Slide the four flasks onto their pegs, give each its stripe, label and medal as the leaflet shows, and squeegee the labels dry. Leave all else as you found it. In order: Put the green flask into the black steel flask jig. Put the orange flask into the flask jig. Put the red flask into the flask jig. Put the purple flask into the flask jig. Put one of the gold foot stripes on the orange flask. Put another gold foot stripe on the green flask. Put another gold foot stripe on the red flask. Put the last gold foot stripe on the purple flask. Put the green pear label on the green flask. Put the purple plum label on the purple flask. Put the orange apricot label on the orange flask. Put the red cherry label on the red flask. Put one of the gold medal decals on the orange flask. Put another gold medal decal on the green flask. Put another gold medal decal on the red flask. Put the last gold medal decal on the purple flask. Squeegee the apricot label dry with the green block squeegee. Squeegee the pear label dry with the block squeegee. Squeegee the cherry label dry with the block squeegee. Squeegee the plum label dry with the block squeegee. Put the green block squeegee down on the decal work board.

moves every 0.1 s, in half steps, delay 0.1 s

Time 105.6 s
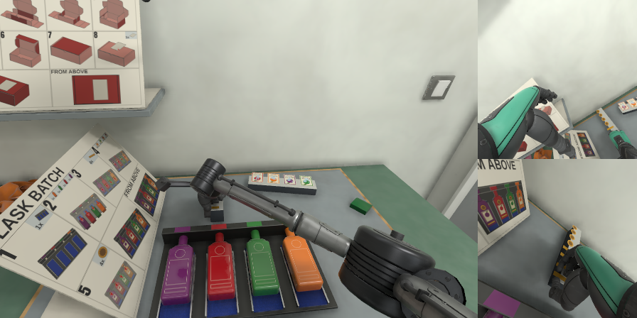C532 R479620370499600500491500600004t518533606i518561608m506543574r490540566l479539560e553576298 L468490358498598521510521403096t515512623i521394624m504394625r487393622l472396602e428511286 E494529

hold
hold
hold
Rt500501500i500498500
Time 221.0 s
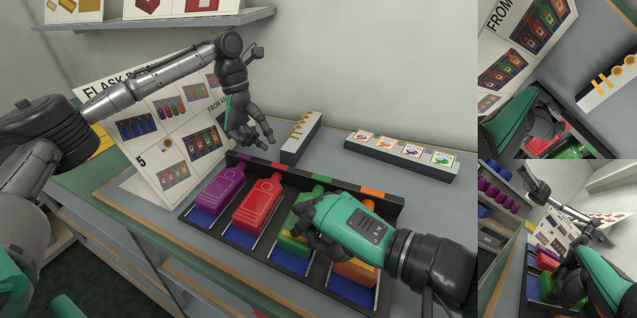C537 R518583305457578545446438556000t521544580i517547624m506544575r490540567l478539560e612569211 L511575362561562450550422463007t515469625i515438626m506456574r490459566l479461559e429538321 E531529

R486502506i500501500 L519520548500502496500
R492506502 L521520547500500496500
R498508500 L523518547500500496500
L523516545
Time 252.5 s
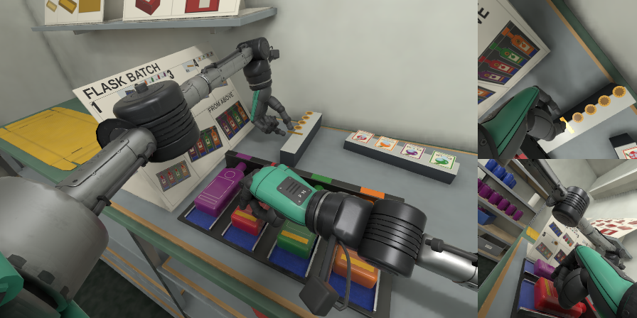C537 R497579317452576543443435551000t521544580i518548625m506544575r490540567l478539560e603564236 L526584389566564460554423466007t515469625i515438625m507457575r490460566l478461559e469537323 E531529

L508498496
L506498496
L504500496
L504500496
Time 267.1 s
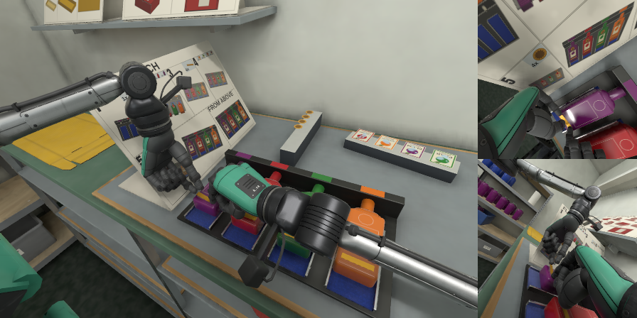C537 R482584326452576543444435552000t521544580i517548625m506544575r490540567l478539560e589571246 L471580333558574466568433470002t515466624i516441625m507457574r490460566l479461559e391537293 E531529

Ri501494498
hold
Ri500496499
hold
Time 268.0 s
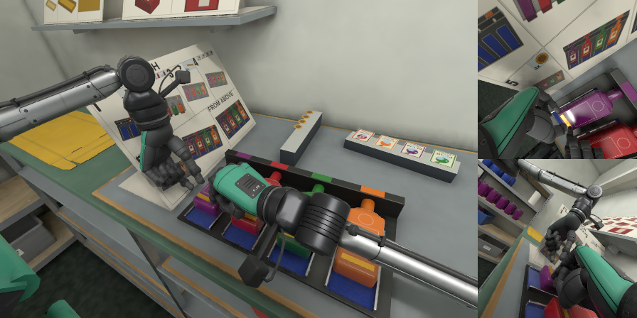C537 R482584326452576543444435552000t521544580i517547624m506544575r490540567l478539560e589571246 L471577334558574466568433469017t515476625i515430625m507457574r490460566l479461559e392537294 E531529

R500502502 L521474531504518500500i500493500
R500496502 L529482539506526500500
R492494510 L531486541508530500500
R484492516 L529488539510530500500
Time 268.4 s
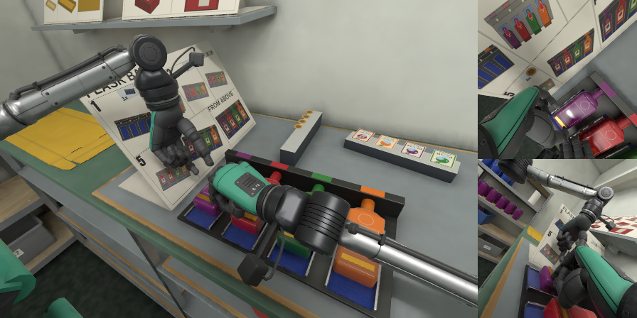C537 R482583326452577543444436552000t521544580i517546624m506544575r490540567l478539560e589570246 L476572341552576460562434457031t515485624i515421625m507457574r490460566l479461559e397537300 E531529

R482496516 L529488535510530500500e531492533
R484502510i500501500 L529488535508528500500
R490508504i500502501 L529486537508528500500
R498510502 L529488537510530500500
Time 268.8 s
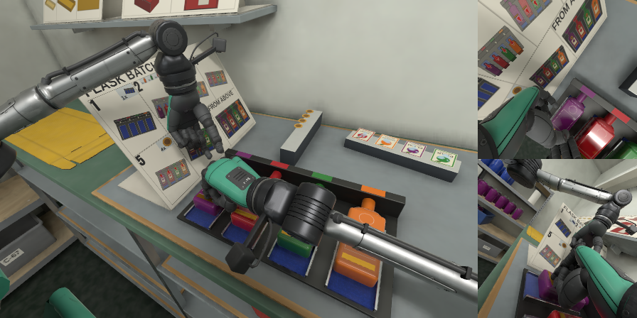C537 R478583329452577543444436552000t521544580i518545624m506544575r490540567l478539560e585569250 L482569349542578454551438440032t515486624i515421625m507457574r490460566l479461559e405536308 E531529

R500510500 L531488535510530500500
R500510500i499503501 L531488531508530500500
L531492525508530500500
L532494517510530500500
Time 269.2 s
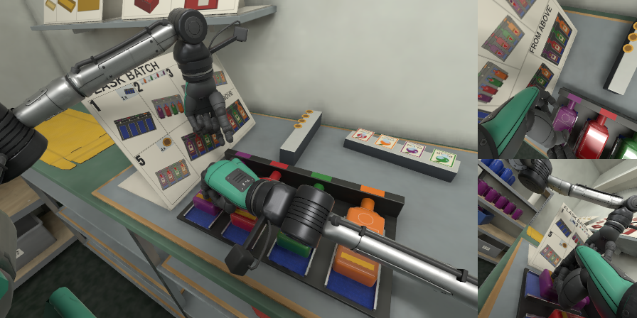C537 R478583329452576543444435552000t521544580i517548624m506544575r490540567l478539560e585570250 L488566356530581450535442427032t515486624i515421625m507457574r490460566l479461559e413535314 E531529

R500504502 L534496509510528500500
R498498502 L538496503508528500500
R492494506 L538498501508530500500
R486494510 L536498499508530500500
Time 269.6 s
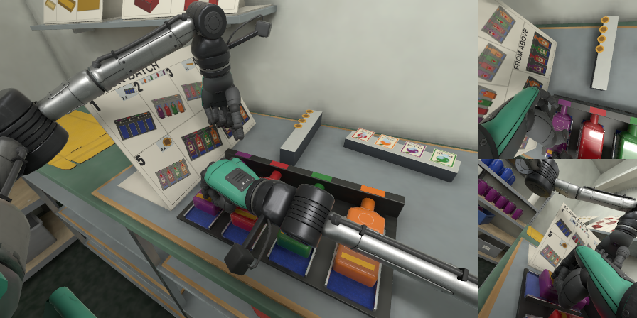C537 R478583329452577543444436552000t521544580i517548625m506544575r490540567l478539560e585570250 L496566357519585450518447417032t515486624i515421625m507457574r490460566l479461559e419534317 E531529

R484498510 L536496497508530500500
R486502506i500499500 L538496497508530500500
R492506502 L538498497508530500500
R498510500 L538498495508530500500
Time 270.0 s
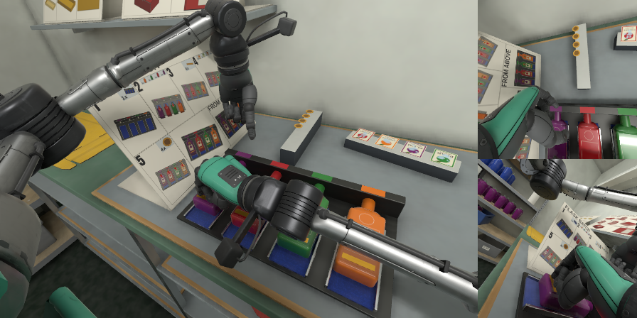C537 R475583331452577543444436552000t521544580i517548625m506544575r490540567l478539560e582570252 L503565357507587452498452412032t515486624i515421625m507457574r490460566l479461559e425534320 E531529

R498510498 L538498495508530500500
R500508500 L536498497508530500500e522492507
R500508502 L534496497508528498500
R500508504 L534494497508530498500
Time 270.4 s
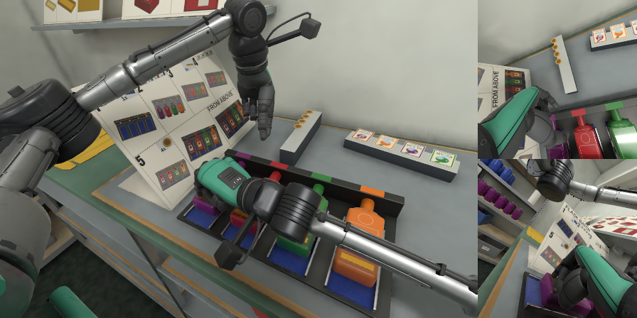C537 R475584331452576543444435552000t521544580i517550625m506544575r490540567l478539560e581571251 L511565356496590457478457412032t515486624i515421625m507457574r490460566l479461559e431534322 E532529

R502508504i500497499 L534498497508530500500
R502508506 L536498499508530500500
R502502506 L536498499508530500500
R502496502i501497499 L534498497508528500500
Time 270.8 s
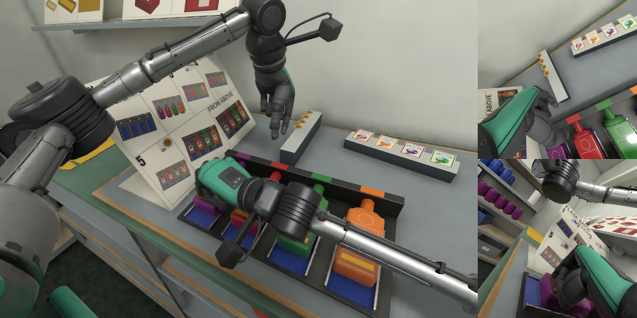C537 R475584332452576543444435552000t521544580i517549625m506544575r490540567l478539560e581570252 L518565356487593464458462418032t515486624i515421625m507457574r490460566l479461559e436533324 E532529

R502490498 L532498495508526498500
R504482494 L530496495508524498500
R512474488i499500500 L524496495506520500500
R524472483i499501500 L522498497504518500500
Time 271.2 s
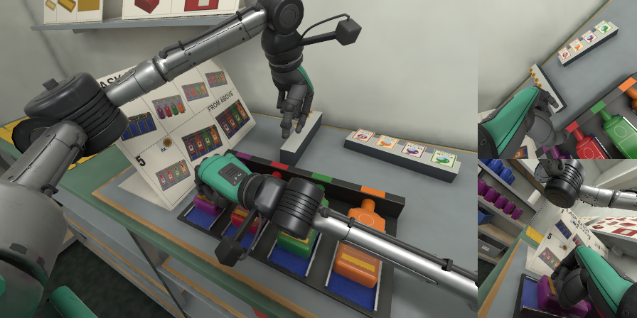C537 R476581331452577543444436552000t521544580i518546624m506544575r490540567l478539560e582569252 L525564355481594473442467425032t515486624i515421625m507457574r490460566l479461559e441533324 E532529

R535470481 L518498498504514500500
R543470479i500501500 L512498498504510500500
R549474477i500502501 L506498498502506500500
R553480477i500502501e551470473
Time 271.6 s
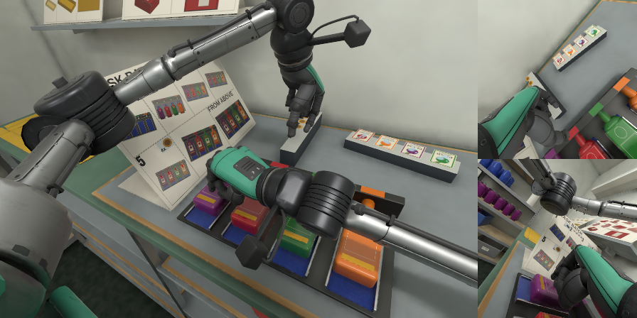C537 R484575326452577543444436552000t521544580i518545624m506544575r490540567l478539560e589566248 L528564355478595477435469430032t515486624i515421625m507457574r490460566l479461559e444533324 E532529

R557488477e551468467 L500500500
R559494477e549470463
R559494477e549470459
R561496478e547466457
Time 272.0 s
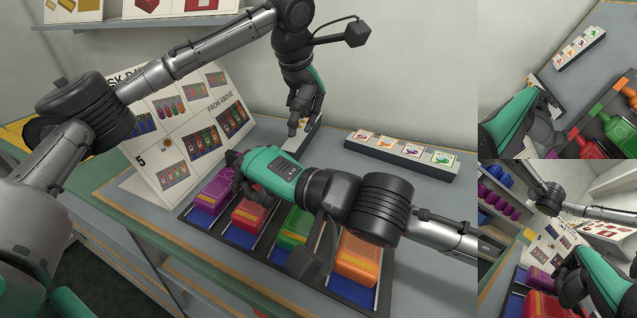C537 R496573321452577543444436552000t521544580i518547624m506544575r490540567l478539560e600560241 L529564355478595477435469431032t515486624i515421625m507457574r490460566l479461559e444533325 E531529

R561494480e543460455
R559494479e541454455
R559494477e539448455
R559494477e535440453
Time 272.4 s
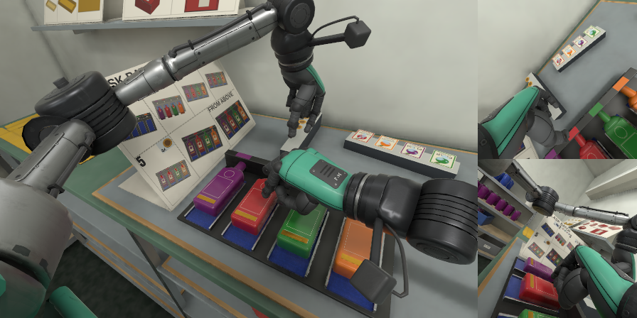C537 R509571316452576543444435552000t521544580i518547624m506544575r490540567l478539560e610552231 L529564355478595477435469431032t515486624i515421625m507457574r490460566l479461559e444533325 E531529

R557494477e529422455
R555494477
R553494479e505372468
R550492483e495376472
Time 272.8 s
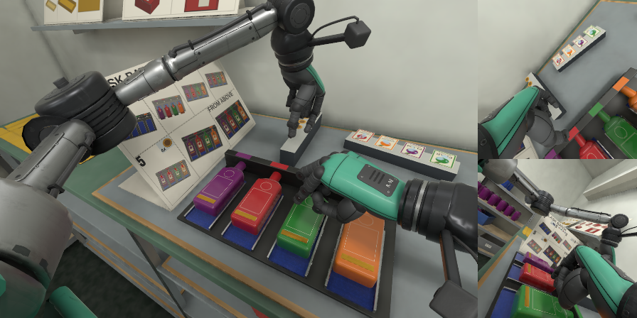C537 R522570311452576544444435552000t521544580i518547624m506544575r490540567l478539560e616536221 L528564355478595477435469431032t515486624i515421625m507457574r490460566l479461559e444533325 E532529

R548494481e489404472 Le498494500
R548496481498500498500e491430468
R544494483e491448470
R536496485e495468474
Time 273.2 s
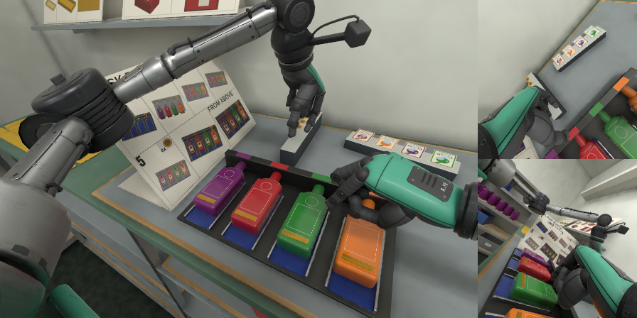C537 R533569307452576544444435552000t521544580i518547624m506544575r490540567l478539560e615516213 L529564355478595477435469431032t515486624i515421625m507457574r490460566l479461559e444532324 E531529

R530502489e501486478
R524496493
R516498494
hold
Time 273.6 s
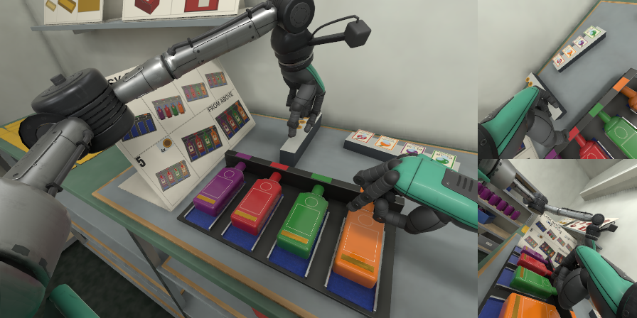C537 R539568305453577543444436552000t521544580i518547624m506544575r490540567l478539560e614512208 L529564355478595477435469431032t515486624i515421625m507457574r490460566l479461559e444532324 E531529

hold
hold
hold
B500499500
B500493500
